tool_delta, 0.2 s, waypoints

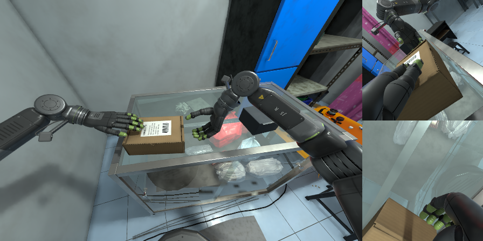R 34 337 325, -94 34 -6, 35 94 -5, 63, tips 15 8 125, 21 86 126, 4 86 125, -13 83 122, -28 89 109. L -248 378 306, 31 95 6, -95 32 -6, 23, tips 55 -104 74, 26 -140 101, 4 -144 110, -17 -142 101, -40 -123 85. Base. Head 8 32. Camera 423, -2 69 72, 100 3 0

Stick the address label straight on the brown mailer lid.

R493491464500501500533t500480498i500520498m500520500r500521499l500516494 L512512456494499488506t500500500i501496496m500492493r499497497l500500500 B500500500
